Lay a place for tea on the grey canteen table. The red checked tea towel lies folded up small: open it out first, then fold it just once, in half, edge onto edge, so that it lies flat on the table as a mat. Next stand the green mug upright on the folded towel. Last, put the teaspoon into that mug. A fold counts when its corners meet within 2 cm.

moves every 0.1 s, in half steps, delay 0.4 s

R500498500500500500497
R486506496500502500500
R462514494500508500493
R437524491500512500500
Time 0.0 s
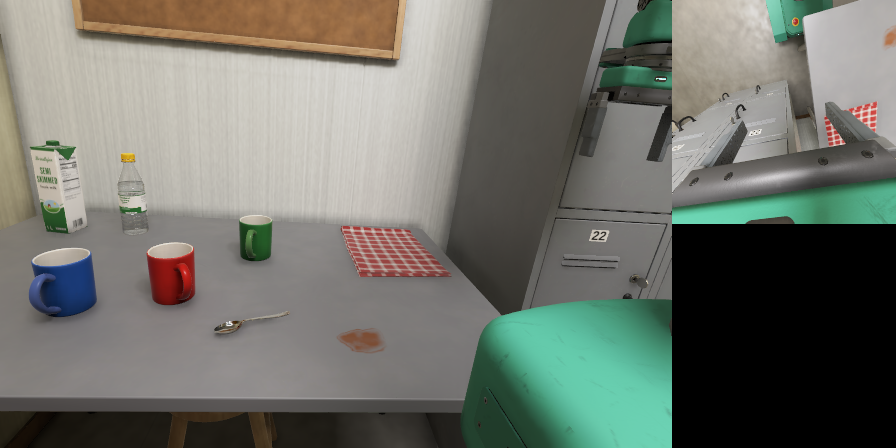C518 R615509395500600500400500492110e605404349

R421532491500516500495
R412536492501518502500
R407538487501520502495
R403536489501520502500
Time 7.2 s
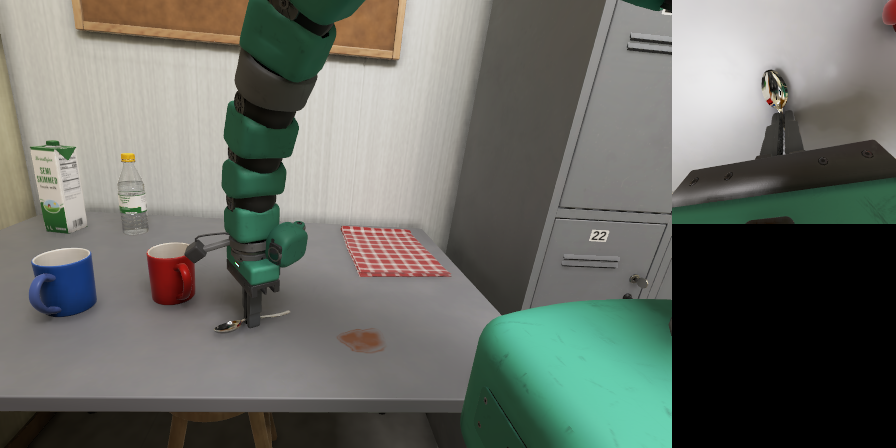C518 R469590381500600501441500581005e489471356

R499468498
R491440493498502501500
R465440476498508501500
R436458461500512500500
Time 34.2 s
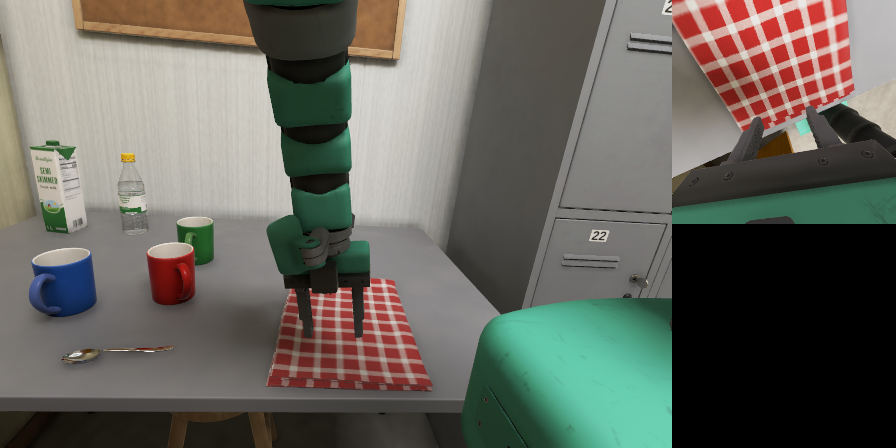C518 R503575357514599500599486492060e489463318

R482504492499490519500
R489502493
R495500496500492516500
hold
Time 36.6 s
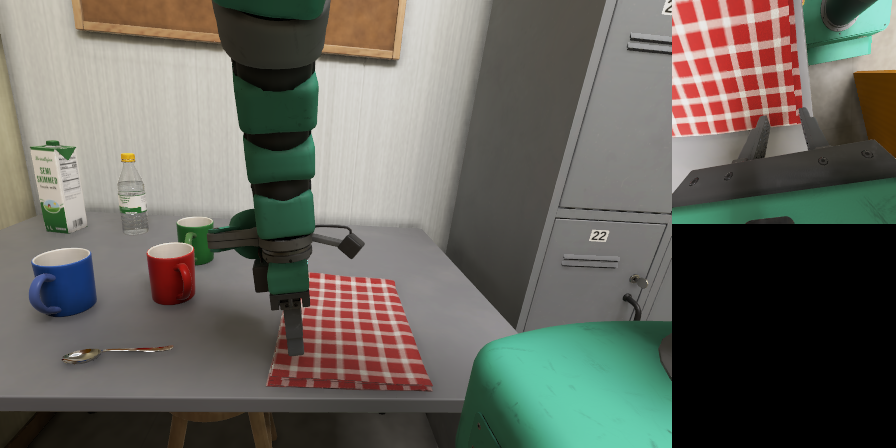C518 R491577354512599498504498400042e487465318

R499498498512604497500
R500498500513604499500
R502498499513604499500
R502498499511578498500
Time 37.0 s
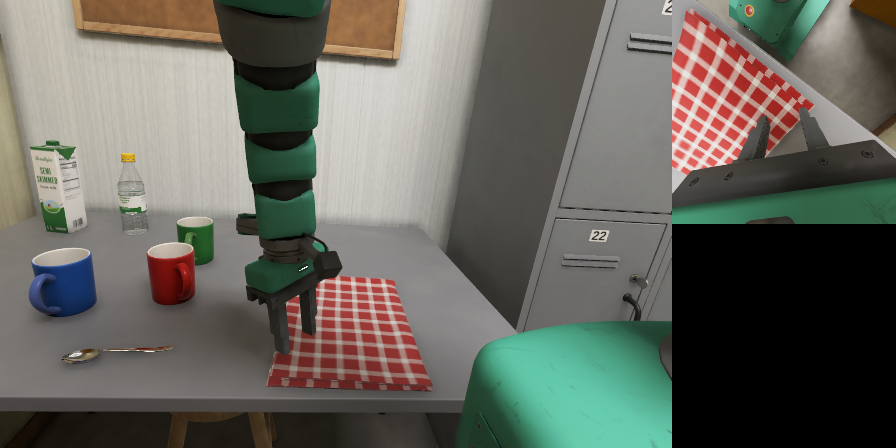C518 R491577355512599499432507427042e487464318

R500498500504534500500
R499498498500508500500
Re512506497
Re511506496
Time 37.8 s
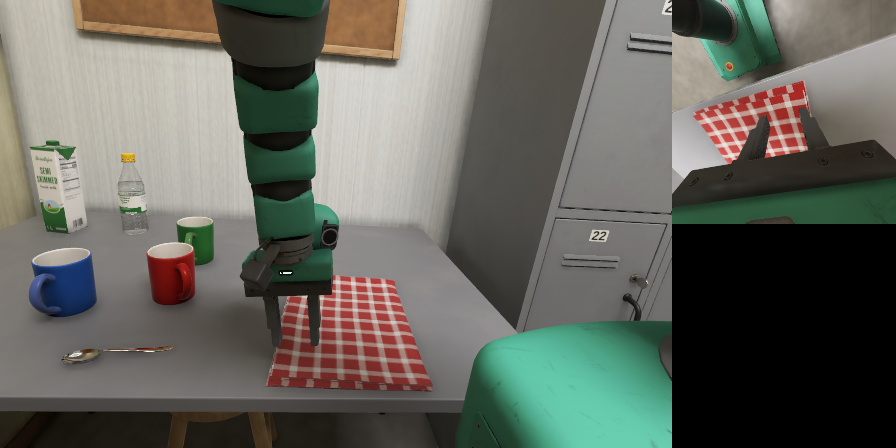C518 R491578354512599498401513502042e487464319

R501532497502494515500
R503536498503494517500
R506528499503494512500
R503514498502496508500
R501504497
hold
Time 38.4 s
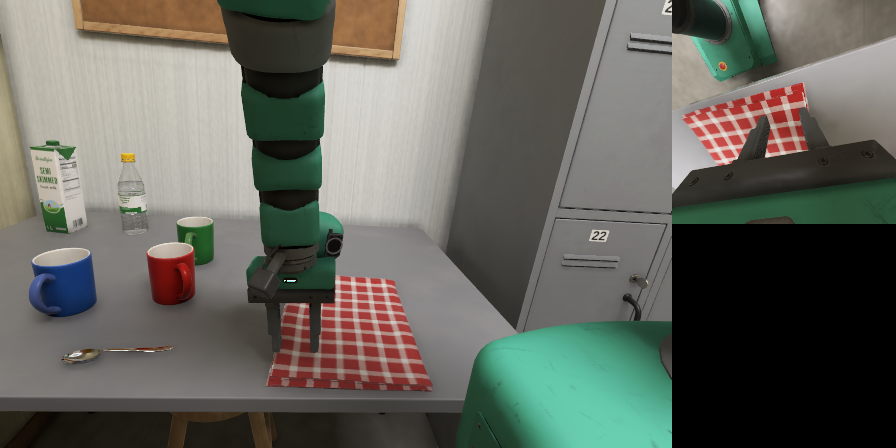C518 R491581354506600499400506500042e487464323

hold
R503504501
R504512500
R502514499
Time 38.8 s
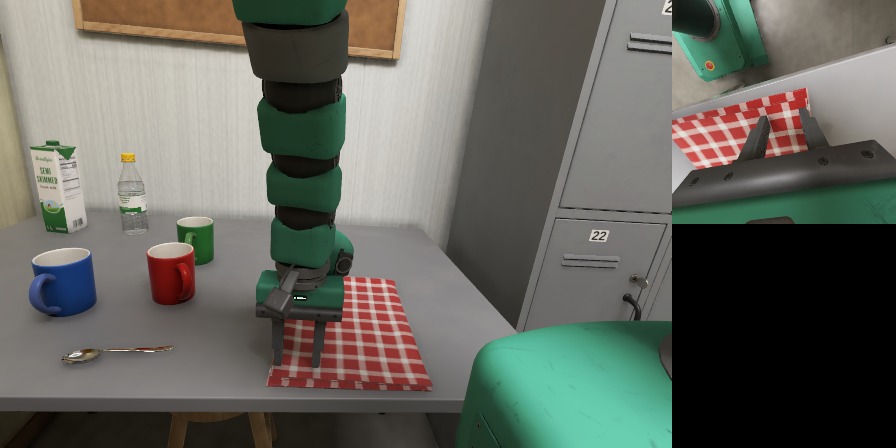C518 R492586354500600500400500497042e488464330

R499510498e495514499
R499508498
R500506500500500500497
R500506500
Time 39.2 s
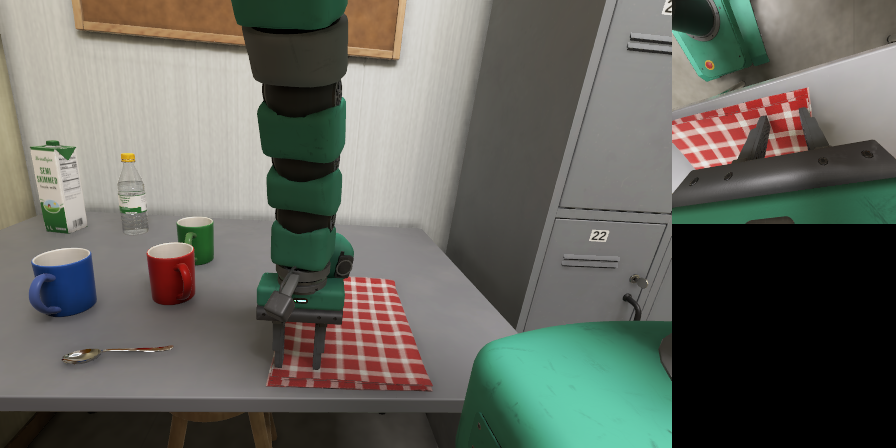C518 R492587354500600500400500497042e487465331

hold
R500506500499500498496
hold
hold
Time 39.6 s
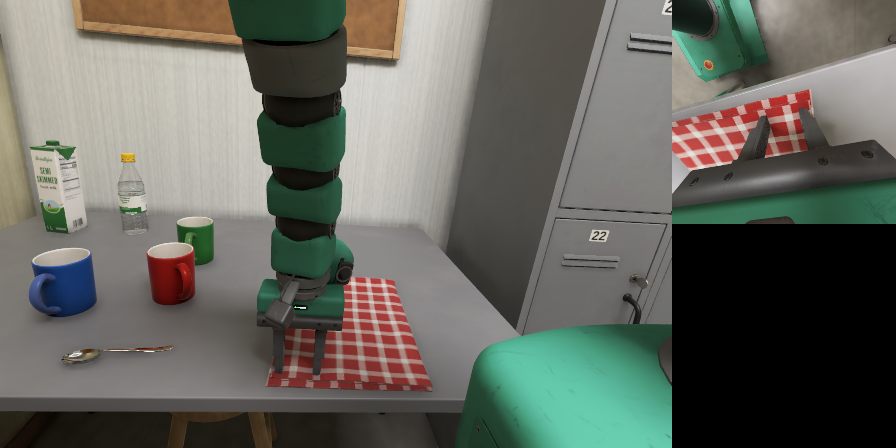C518 R492589354500600500400500497042e487467331

R500506500500500500503
hold
hold
R500506500502500499500
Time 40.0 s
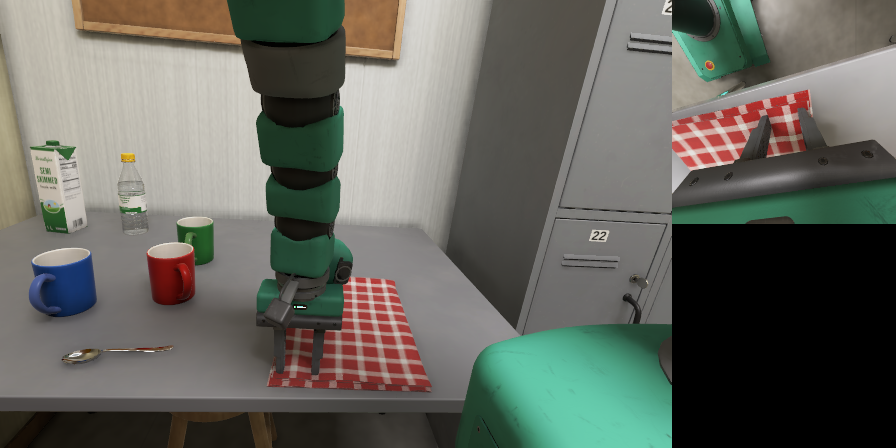C518 R492589354500600500400500497039e487467331

hold
R500504500
R501502502500500500493
R500502500
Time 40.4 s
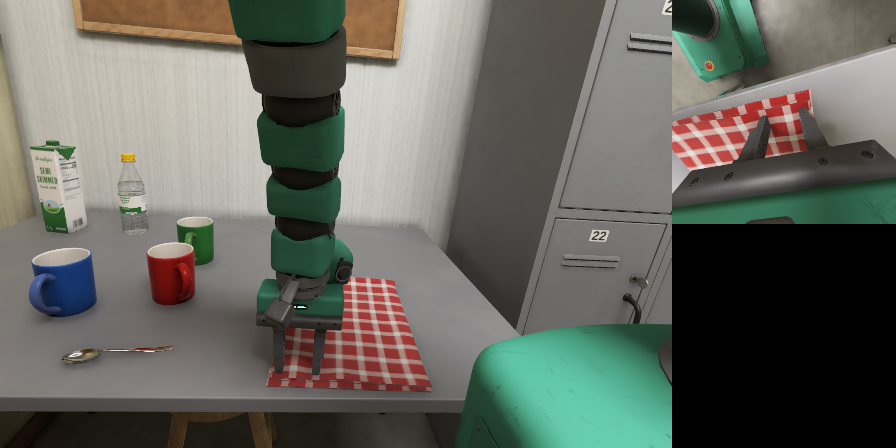C518 R492589354500600500400500497041e487467331

R500504500500500500492
hold
R500502500500500500492
hold
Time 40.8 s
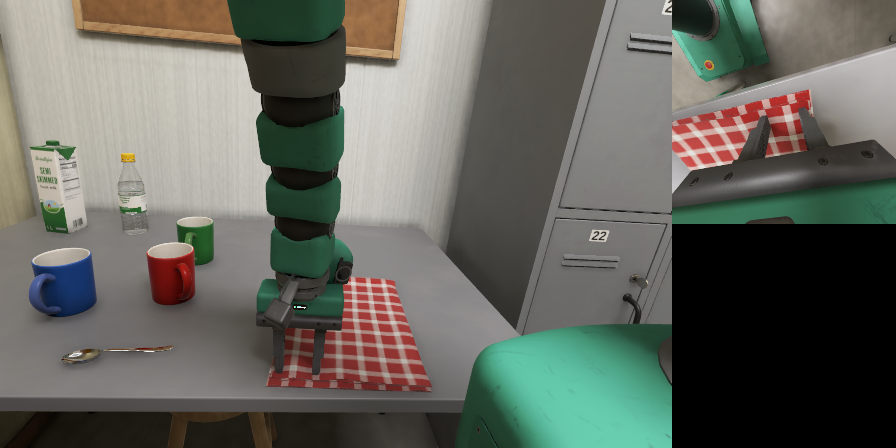C518 R492589354500600500400500497036e487467331

R502504499500500500492
hold
R500504500500500500492
hold
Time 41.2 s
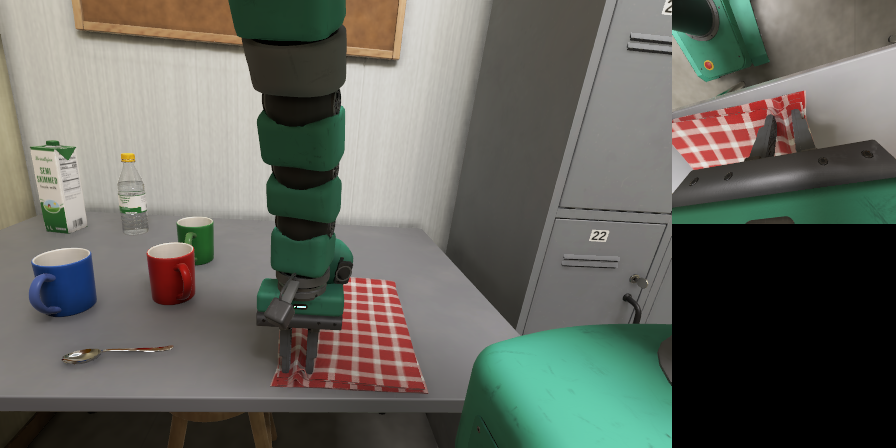C518 R492589354500600500400500497022e487467331

R500504500500500500494
R500504500500502500494
R500504500500502500495
R500504500500500500495
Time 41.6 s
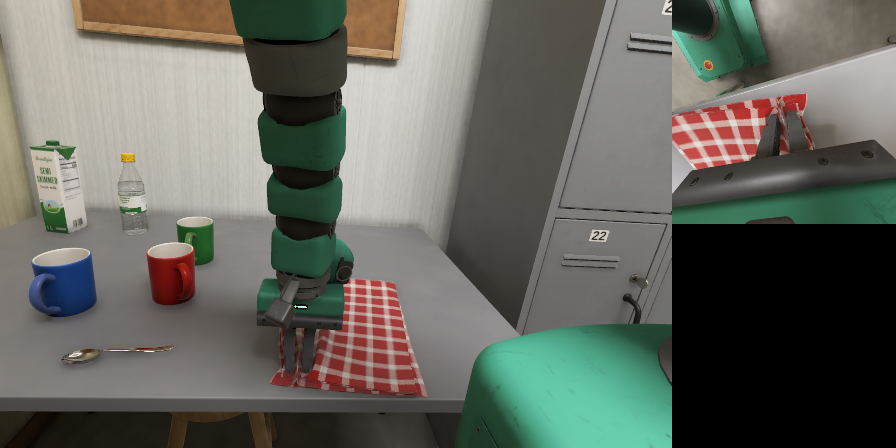C518 R492589354500600500400500497012e487467331

R502504499502500499495
R500504500
hold
R500500500
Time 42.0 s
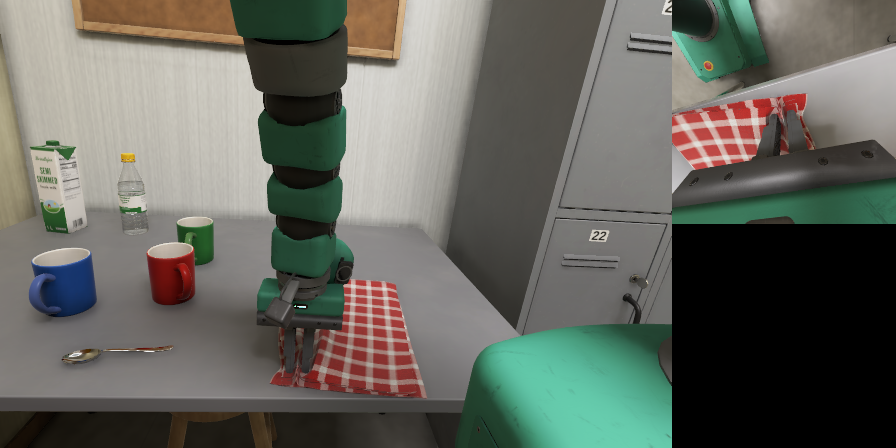C518 R492589354500600500400500498011e487467331

R502494499
R501484497
R501474497
R499468498
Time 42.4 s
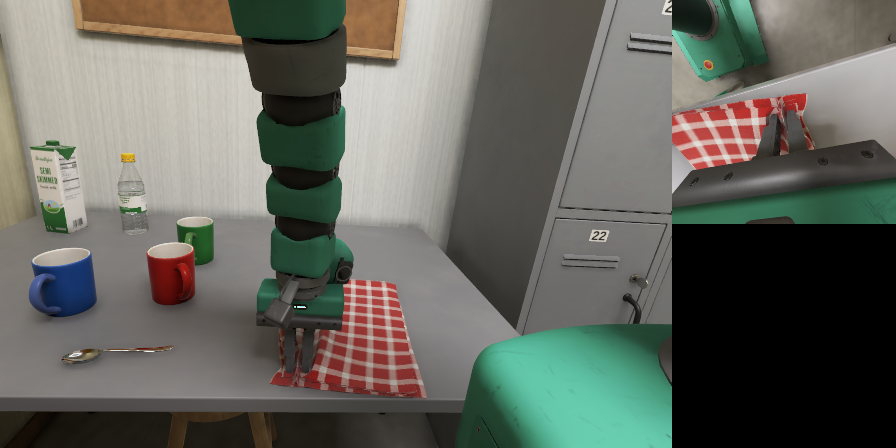C518 R492589354500600501400500497011e487467331

R500468500
R500478500
hold
R499496498
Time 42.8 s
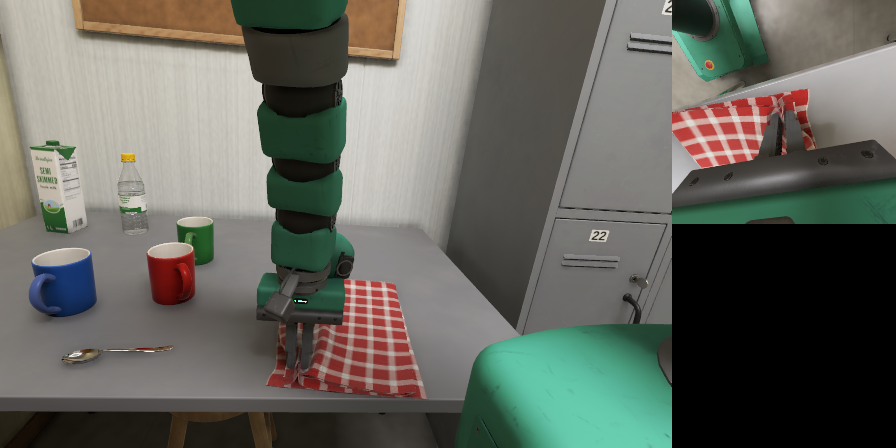C518 R492586354500600501400500498008e488464329

hold
hold
R500498500
hold
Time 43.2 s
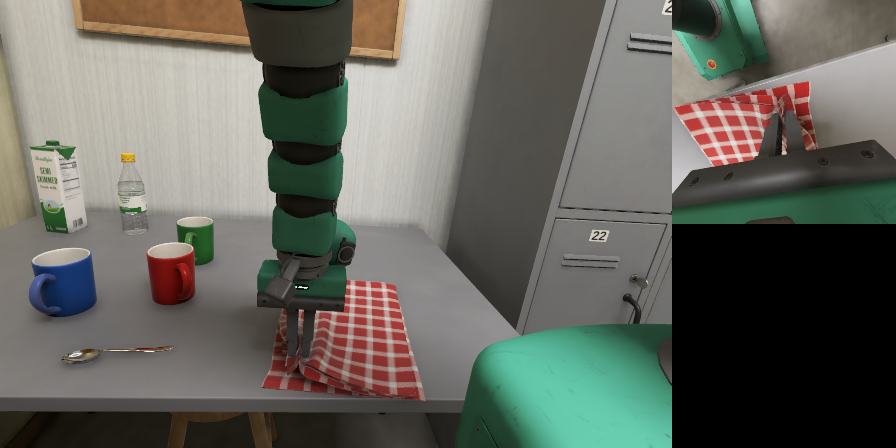C518 R492582354500600501400500498008e488461327

R500506500498500501500
R499522498
R500532500
R500532500499500498500
R500524500
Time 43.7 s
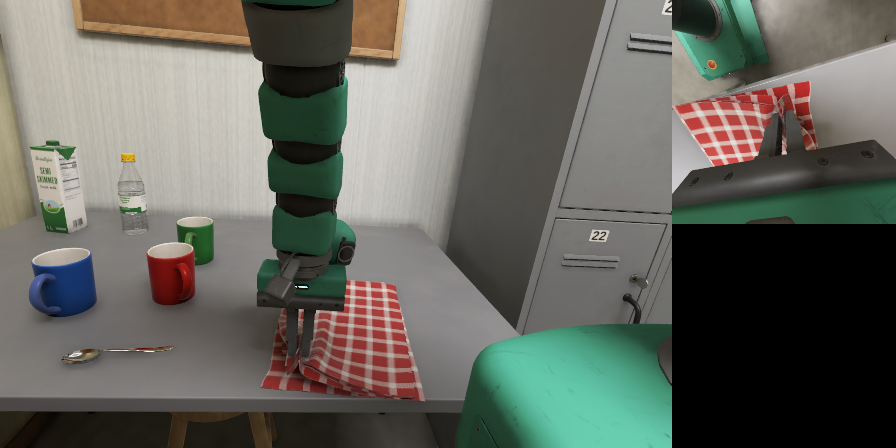C518 R492582354500600501400500497008e488461326

R500510500
hold
hold
hold
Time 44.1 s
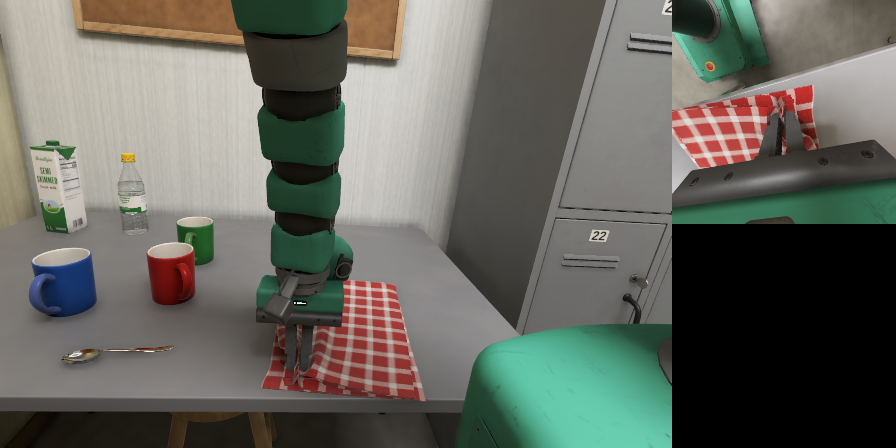C518 R492588354500600499400500498008e487466331

hold
R500502500500500500506
R499502503500500500513
R498502501
R499500498501500502507
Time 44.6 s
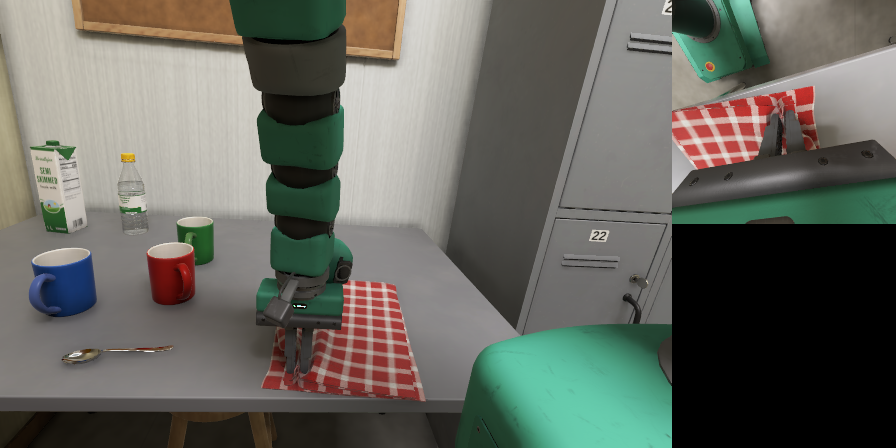C518 R492589354500600499400500498008e487466332

R500500500e497504495
R500500500500500500507
hold
R500500500500500500506
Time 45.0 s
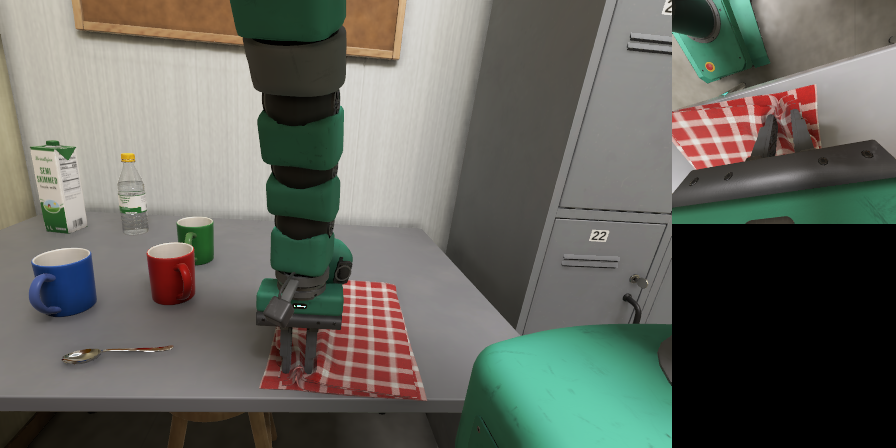C518 R492589354500600499400500497027e487467332

hold
R500500500500498500507
hold
hold
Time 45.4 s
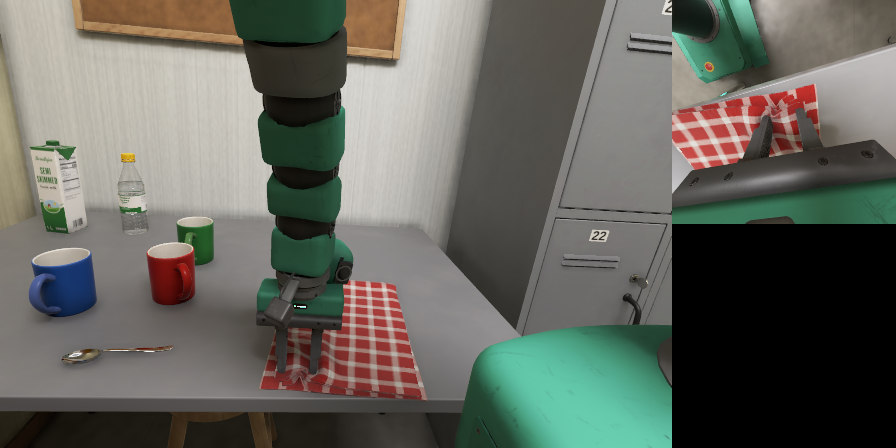C518 R492589354500600499400500498039e487467331

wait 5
R499500498502500499494
hold
hold
hold
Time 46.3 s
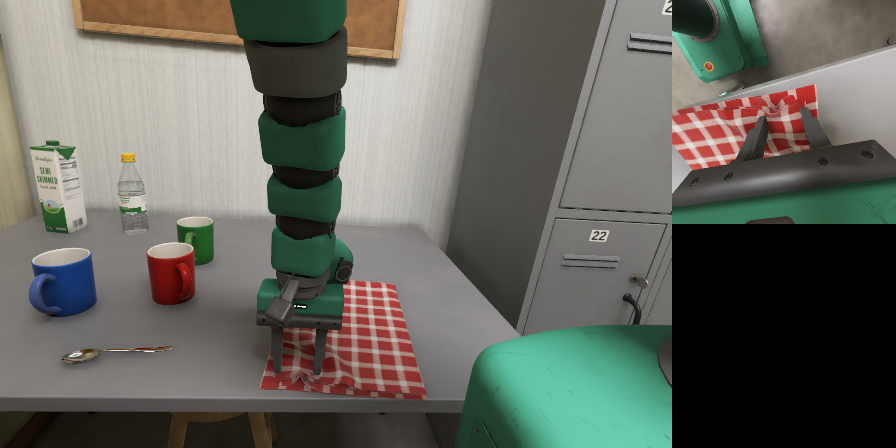C518 R492589354500600499400500497045e487467331

R501500502500500500493
hold
R501500502500500500493
hold
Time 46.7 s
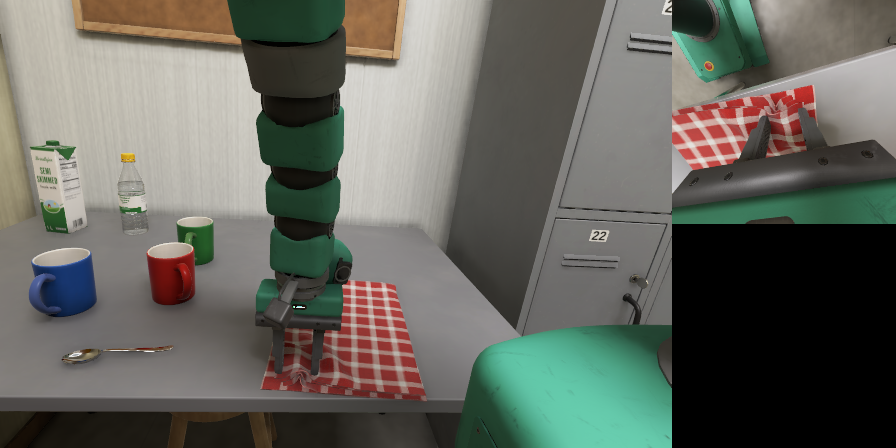C518 R492589354500600500400500497040e487467331

R502500499500500500493
R500500500
R500500500500500500493
hold
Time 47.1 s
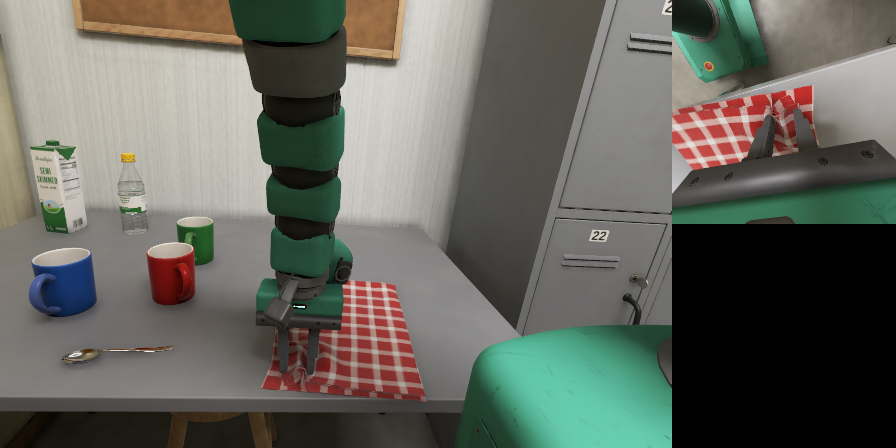C518 R492589354500600499400500497027e487467331

R502500499502500499494
R501500502
R501500502500500500495
R502500499500500500495
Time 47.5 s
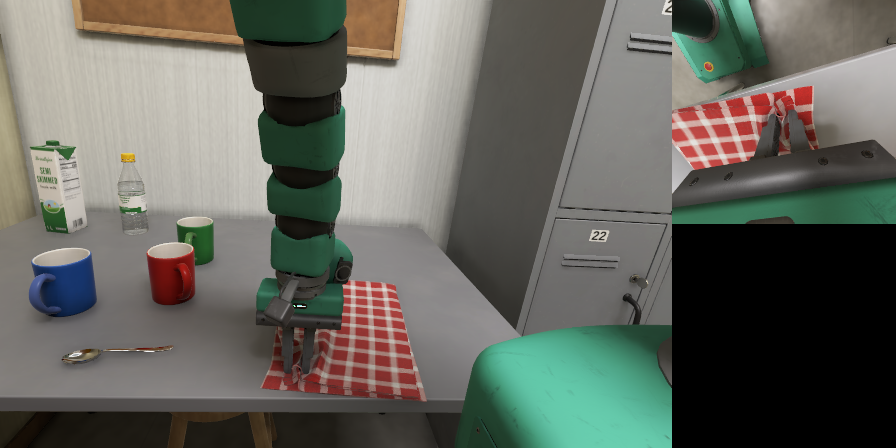C518 R492589354499600499400499497014e487467331

R502500499500500500495
R500500500500500500495
hold
hold
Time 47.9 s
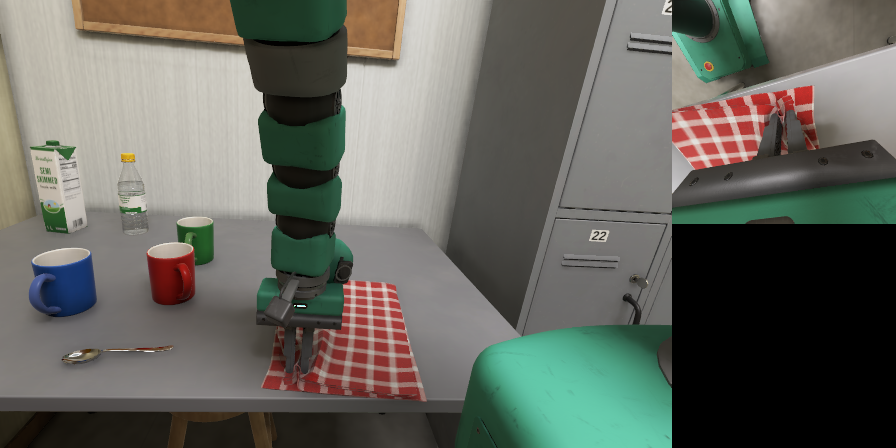C518 R492589354499600499400499497010e487467331

R502498499
R502494499
R500486500
R500478500501500497500
R502470499
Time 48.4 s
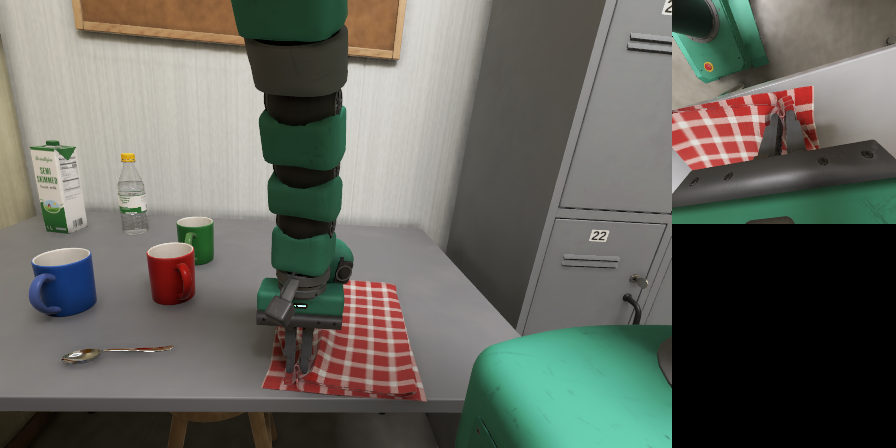C518 R492589354499600499400499497008e488467331

R501466497500500500500
R501472497
R499484498
hold
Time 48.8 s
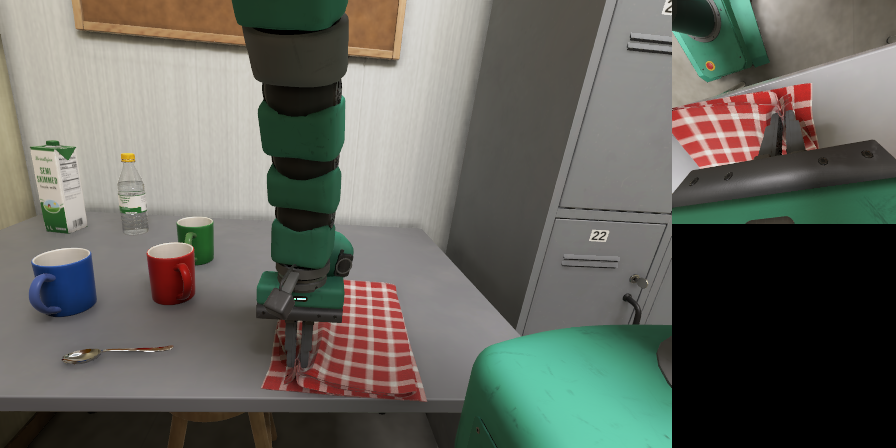C518 R492585354500600500400500497007e488465329

hold
hold
hold
R500512500
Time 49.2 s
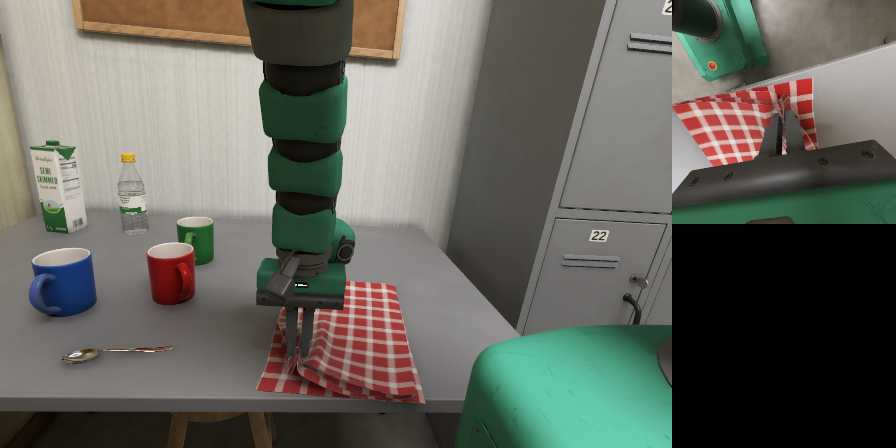C518 R492581354500600499400500497007e489461327

R500526500
R500528500
R501524497
R500520500
R500516500
R500506500
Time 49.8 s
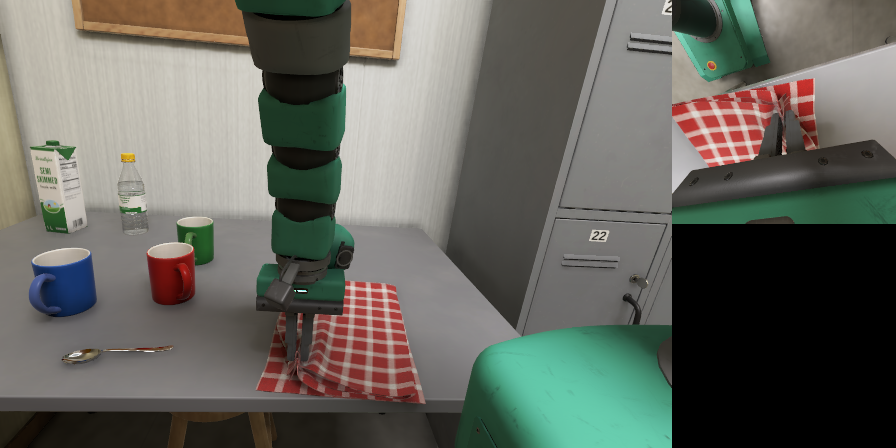C518 R492584354500600499400500497007e488463329

R500502500500500500507
hold
R501504502500500500514
R500500500
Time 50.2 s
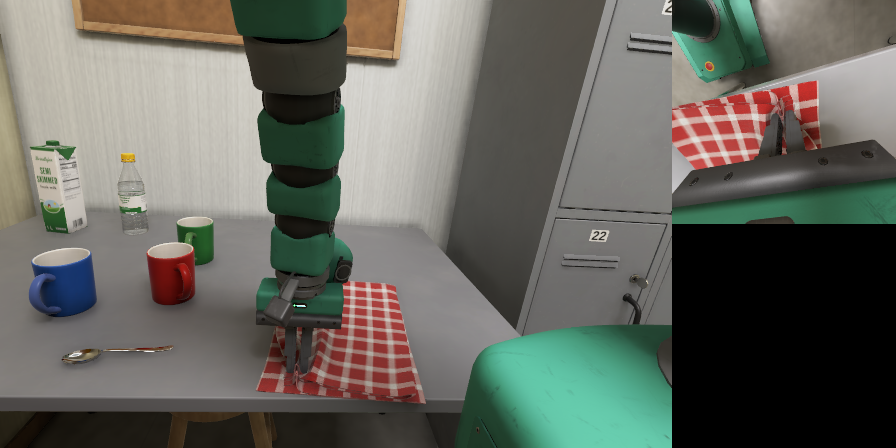C518 R492589354500600499400500497008e487466332

R497500499500500500507
hold
R500500500500500500507
hold
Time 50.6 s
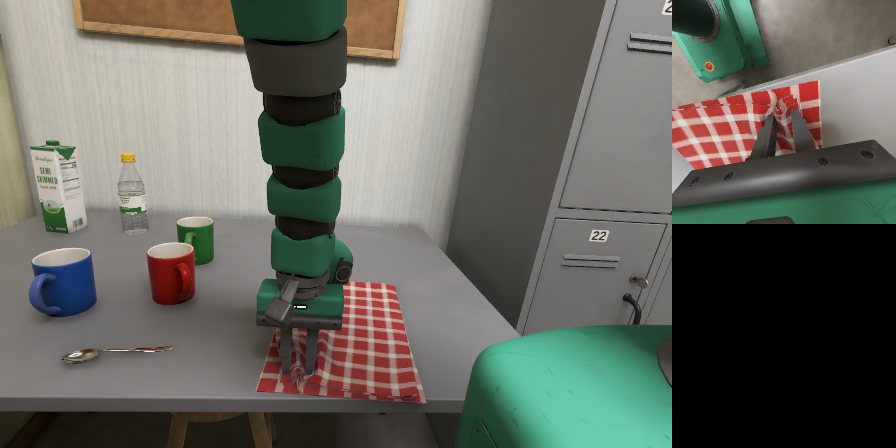C518 R492589354500600499400500497021e488467332

R502500499500500500508
R503500501
R503500501500500500507
R504500500
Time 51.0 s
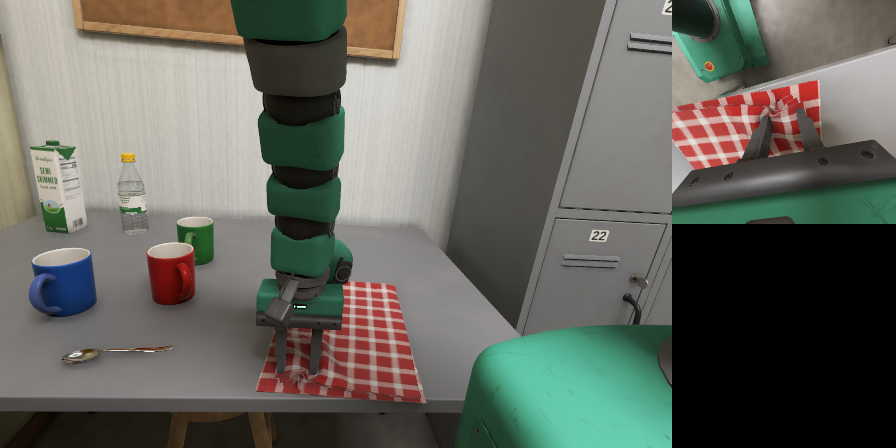C518 R492589354500600499400500497034e487467332

R506500499500500500507
hold
R503500501500500500507
R504500500e498504497
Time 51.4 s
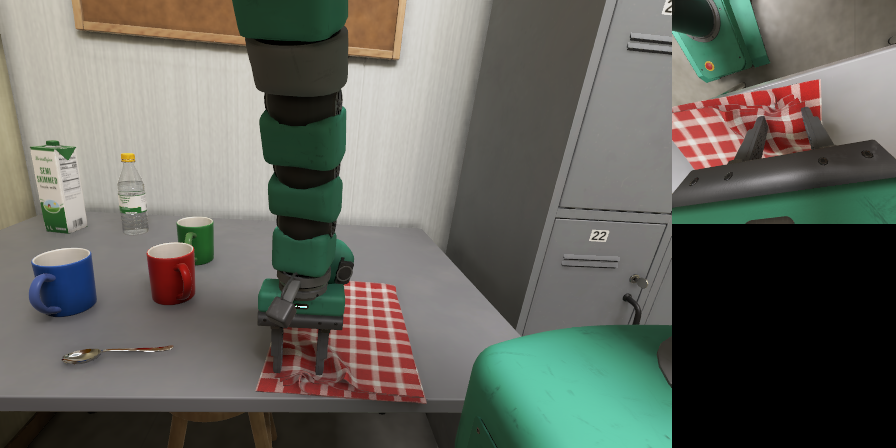C518 R493589354500600499400500497048e488467333

hold
R502500499
hold
hold
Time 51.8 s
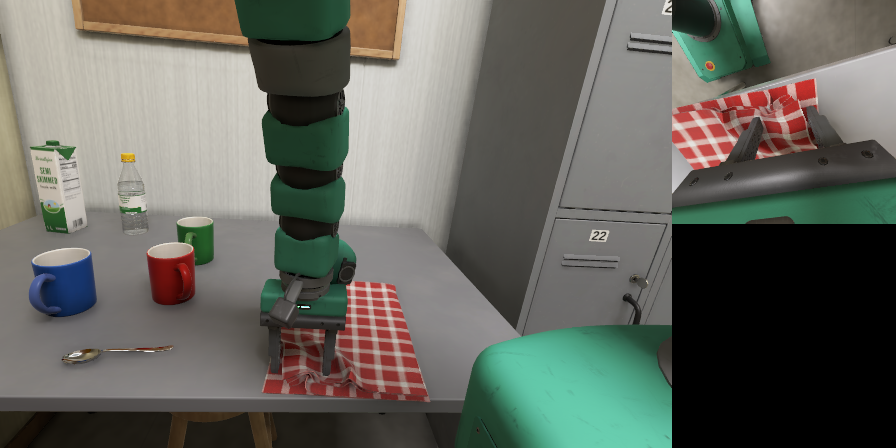C518 R493589354500600499400500497062e488466333

hold
hold
R500492500
R500482500
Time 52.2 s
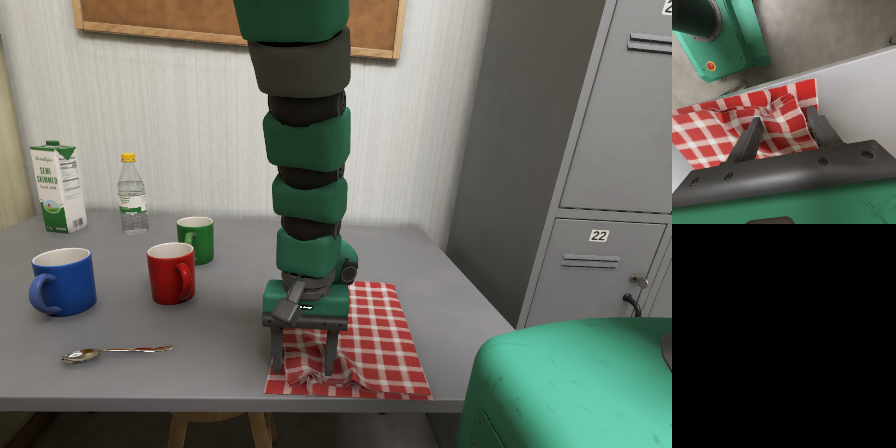C518 R494589354500600499400500497062e488467332

R500474500
R499470498
R499480498
R500492500
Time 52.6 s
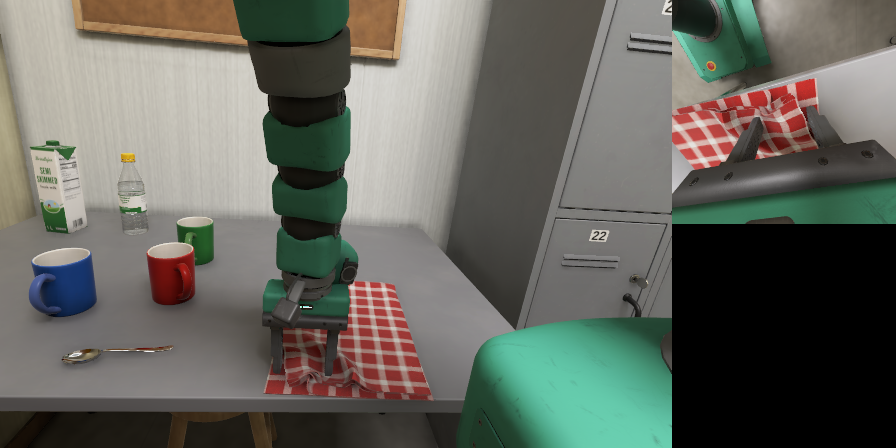C518 R494589354500600499400500497062e488467332

hold
hold
R496494509500516500497
R494492522500530500500
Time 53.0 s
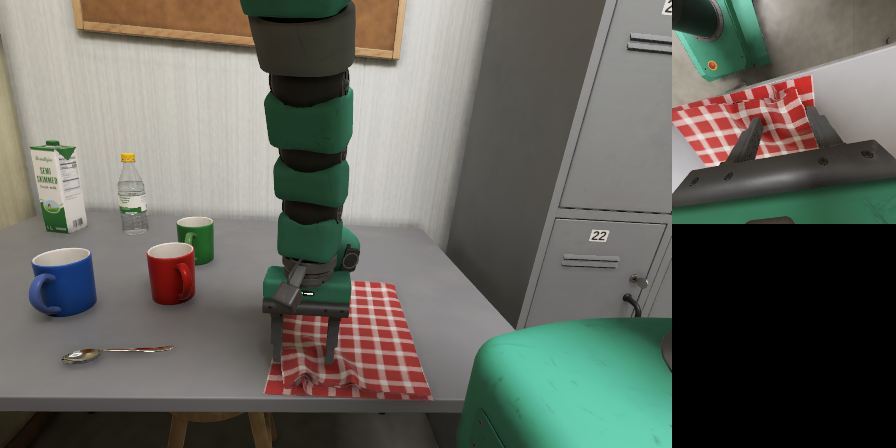C518 R494584354500600499400500497062e489463330

R495492526500534500500
R495492526502534499493
R493490527503536501500
R491490528501536502497
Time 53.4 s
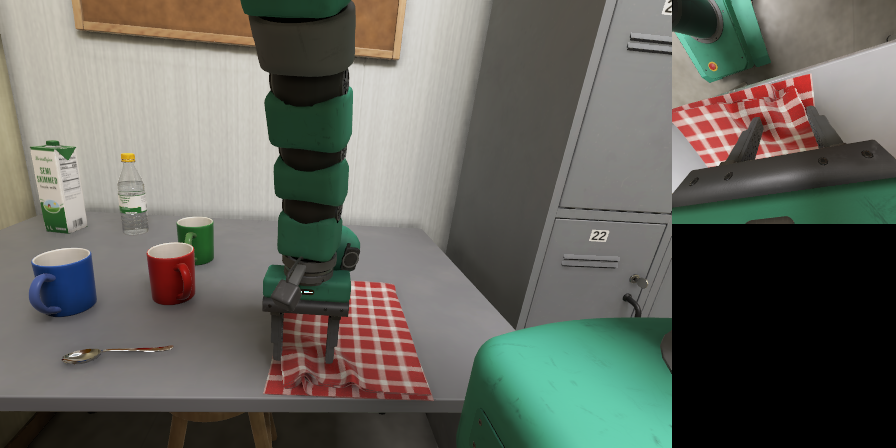C518 R494583355500600499400500501062e489463330

R493490527500534500500
R495492526500534500496
R495492526501536502500
R495494526501536502497
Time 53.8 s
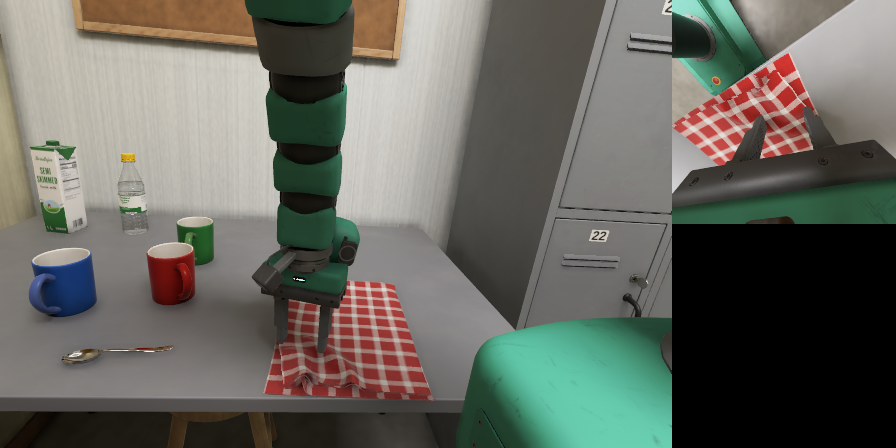C518 R492582361500600500404500527052e490462333

R493494523502534499500
R494496522500534500500
R496496521501536502500
R497498523501536502500
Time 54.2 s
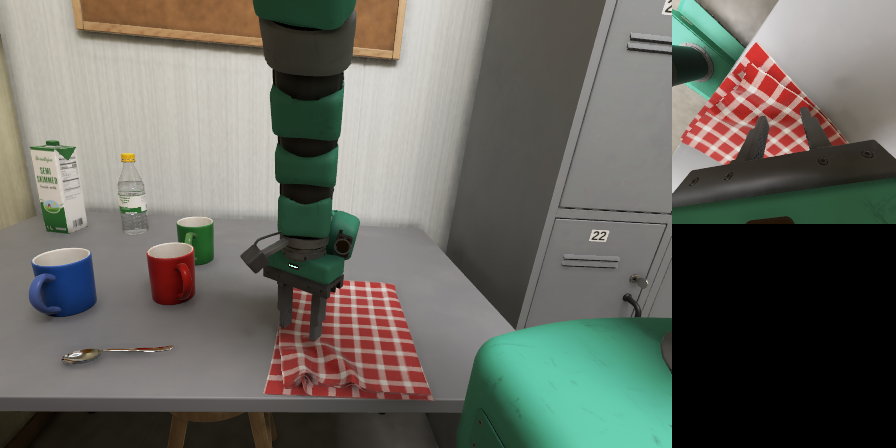C518 R491581367500600500414500552045e491462336

R493498520500534500500
R493500520500534500500
R495500519501534502500
R498500520501534502500
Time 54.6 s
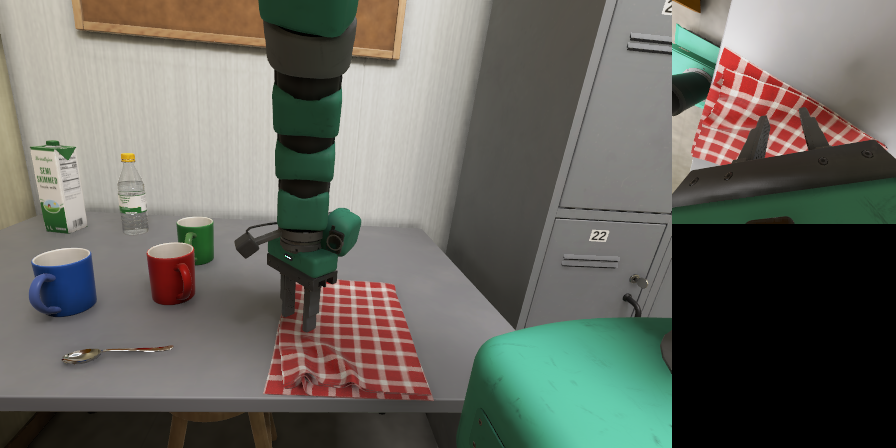C518 R490580372500600500431500572042e492463339

R495500519500536500500
R494502517500536500500
R496502516501534502500
R497502515501534502500
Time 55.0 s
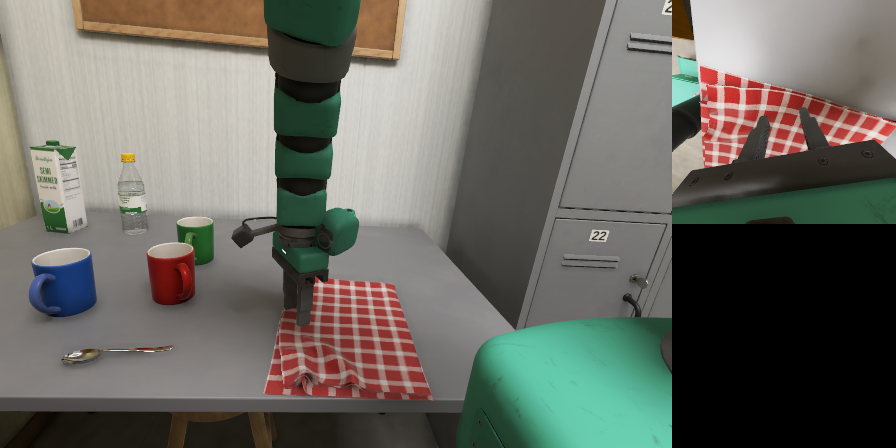C518 R489581376500600500452500588042e494464343

R498502513500536500500
R497506511500534500500e501504522
R497516511501520502500e500506528
R496526509
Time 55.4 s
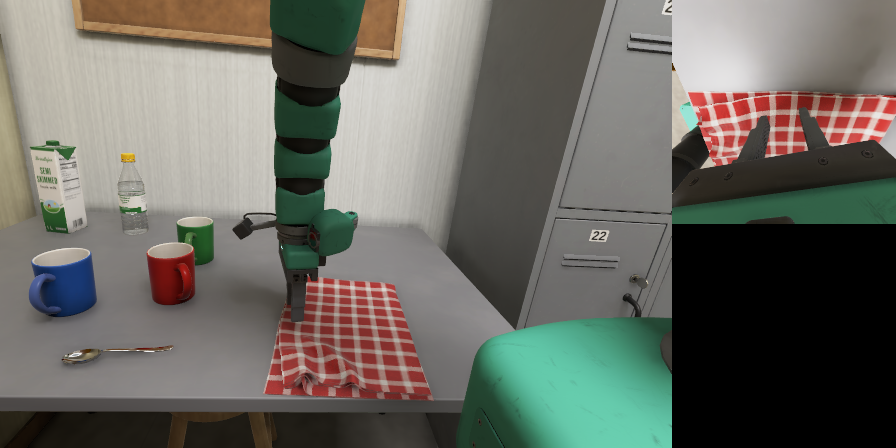C518 R488581380500600500476500597042e495465347

R499524505
R500518500
R499510498
R499504498
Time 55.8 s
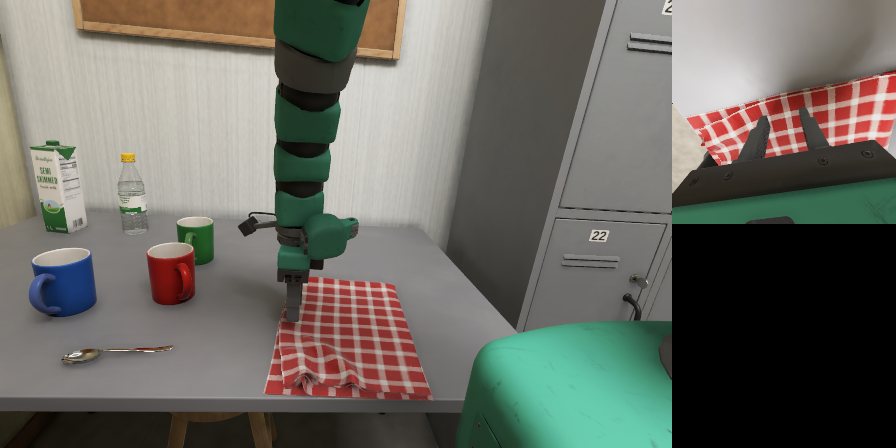C518 R487584383500600500498500600042e496466351

R500500500
hold
hold
R497500499
